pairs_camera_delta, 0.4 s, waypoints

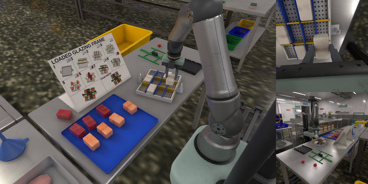R 187 -88 1079, 1 76 65, 93 23 -30, 41. Base. Camera 749, -1 -76 -65

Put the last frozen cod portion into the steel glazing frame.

position x=+18 y=+4 z=+36 rotation rx=+0.5 ry=+0.4 rz=+0.3 grip=-2
